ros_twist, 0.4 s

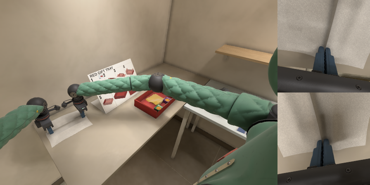R 909 218 15, 0 0 -100, 99 12 0, 2. L 885 418 14, 0 0 -100, -99 -11 0, 2. Base. Camera 150 326 701, 64 -50 -58, -60 -80 3

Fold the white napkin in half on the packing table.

right_twist: {linear: {x: -0.013, y: -0.004, z: 0.141}, angular: {x: 0.00, y: 0.00, z: 0.00}}
right_gripper: {position: 0.005}
left_twist: {linear: {x: -0.013, y: -0.002, z: 0.142}, angular: {x: 0.00, y: 0.00, z: 0.00}}
left_gripper: {position: 0.002}
cmd_vel: {linear: {x: 0.000, y: 0.000}, angular: {z: 0.000}}
